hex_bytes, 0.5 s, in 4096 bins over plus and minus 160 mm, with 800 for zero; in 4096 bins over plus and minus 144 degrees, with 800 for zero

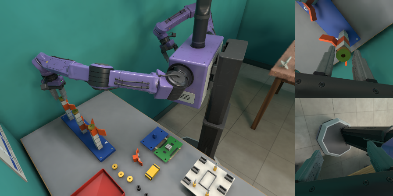R 149 566 1082, 43 87 -23, 68 -48 -56, 94. L -499 571 716, 0 100 0, -100 0 9, 38. Base. Camera 758, -4 64 77, 100 6 0

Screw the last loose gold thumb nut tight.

8008008008008008000007FF8008007FE8034BC99C800800800
